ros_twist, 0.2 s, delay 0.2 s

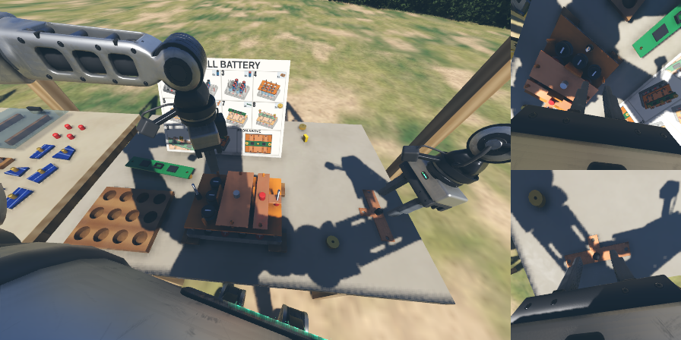R 415 -244 62, -6 27 -96, 98 20 0, 50. L 346 197 148, 0 -1 -100, 80 60 0, 27. Base. Head 16 50. Camera 113 21 446, 61 18 -77, 28 -96 0

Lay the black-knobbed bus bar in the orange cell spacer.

right_twist: {linear: {x: 0.000, y: -0.001, z: -0.004}, angular: {x: 0.00, y: 0.00, z: 0.00}}
right_gripper: {position: 0.050}
left_twist: {linear: {x: 0.040, y: 0.213, z: 0.035}, angular: {x: -0.03, y: 0.00, z: 0.74}}
left_gripper: {position: 0.027}
cmd_vel: {linear: {x: 0.000, y: 0.000}, angular: {z: 0.00}}
head: {pan: 0.00, tilt: 0.00}
